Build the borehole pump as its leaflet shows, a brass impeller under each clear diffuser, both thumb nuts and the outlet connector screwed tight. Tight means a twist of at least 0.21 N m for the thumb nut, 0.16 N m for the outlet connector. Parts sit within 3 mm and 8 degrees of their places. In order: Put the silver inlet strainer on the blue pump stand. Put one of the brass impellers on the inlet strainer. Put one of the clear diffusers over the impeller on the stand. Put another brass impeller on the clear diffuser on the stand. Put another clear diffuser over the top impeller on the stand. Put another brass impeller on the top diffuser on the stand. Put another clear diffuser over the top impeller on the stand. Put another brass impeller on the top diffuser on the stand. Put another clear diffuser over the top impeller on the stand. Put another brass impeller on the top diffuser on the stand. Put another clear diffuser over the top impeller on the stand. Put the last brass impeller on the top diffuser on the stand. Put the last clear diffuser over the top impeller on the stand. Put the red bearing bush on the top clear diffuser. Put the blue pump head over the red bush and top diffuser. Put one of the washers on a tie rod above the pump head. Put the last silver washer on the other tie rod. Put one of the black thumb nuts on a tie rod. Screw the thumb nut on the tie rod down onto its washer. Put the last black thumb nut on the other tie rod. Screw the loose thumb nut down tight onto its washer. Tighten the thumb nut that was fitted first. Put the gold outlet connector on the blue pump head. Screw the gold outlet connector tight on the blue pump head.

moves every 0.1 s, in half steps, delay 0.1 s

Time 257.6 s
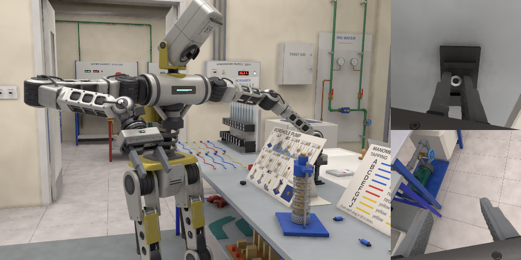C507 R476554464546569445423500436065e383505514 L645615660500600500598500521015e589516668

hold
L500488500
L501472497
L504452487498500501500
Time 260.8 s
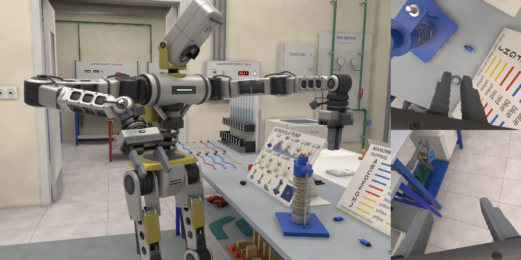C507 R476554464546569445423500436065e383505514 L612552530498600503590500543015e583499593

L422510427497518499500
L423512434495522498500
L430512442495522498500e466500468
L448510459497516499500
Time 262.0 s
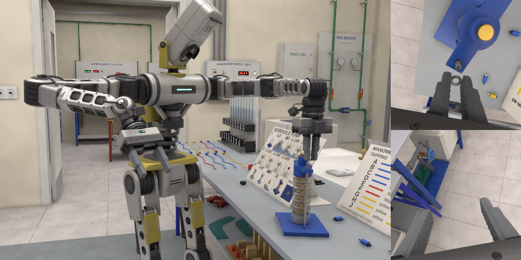C507 R476554464546569445423500436065e383504514 L589556512500600500597500524015e575501582

L494504519
L497510511
L499518503
L500524500
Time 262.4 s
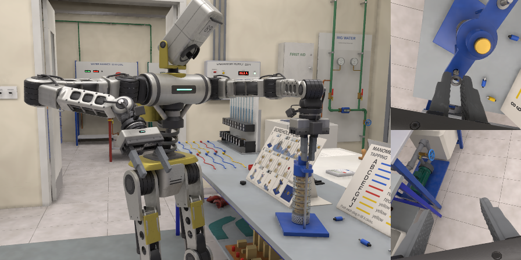C507 R476554464546569445423500436065e383504514 L588558514500600500597500525015e578502585

L500528500
L500524500
L500516500
L500506500
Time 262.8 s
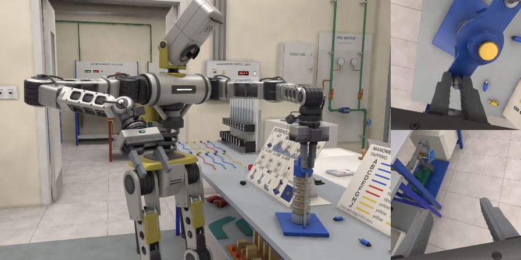C507 R476554464546569445423500436065e383504514 L588563514500600500597500525015e578504585

L500502500
hold
hold
L500500500500500500509
hold
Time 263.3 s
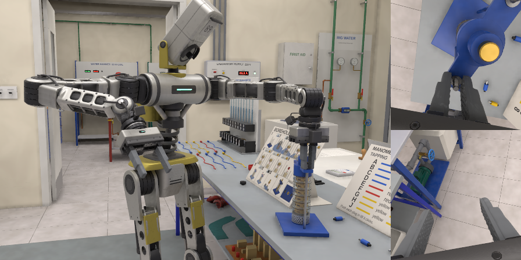C507 R476554464546569445423500436065e383504514 L588563514500600500597500524022e578505585

hold
hold
L500498500500500500529
L500484500
L501468502
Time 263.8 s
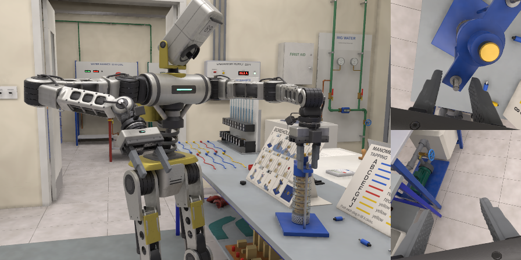C507 R476554464546569445423500436065e383504514 L588563514500600500597500524053e578504585

L509446513495502498500
L518432527487504497500e541460549
L533428546482508496500
L540436565480510497500
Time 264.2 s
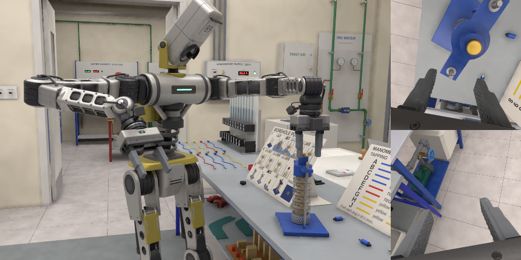C507 R476555464546570445423500436065e383505514 L591551518502600494597500522053e585497596

L543452584484508499500
L540466596493508499500
L539478602500508500500e529492600
L536484605505506502500e520494591
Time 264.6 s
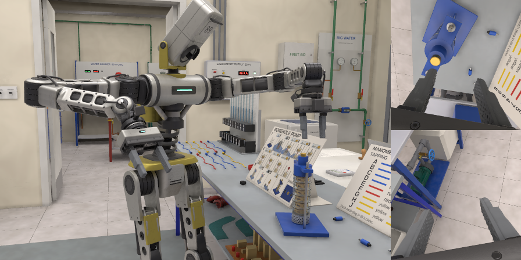C507 R476554464546569445423500436065e383505514 L600541537503599484599500516053e595495620

L535490608508506503500e513502588
L534494611510506502500e507502584
L532498611513504503500e502502578
L532498611514504502500e496504576
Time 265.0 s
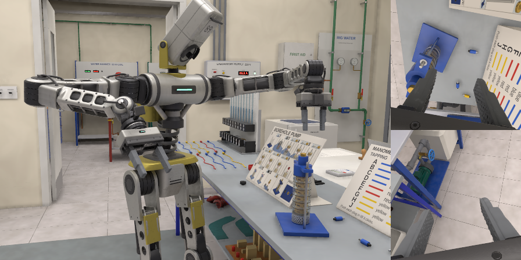C507 R476555464546569445423500436065e383505514 L608539561501599489599500512053e597495639

L532500611514506502500e493506573
L531502612514506502500
L531506612514506502500
L530508611516506501500
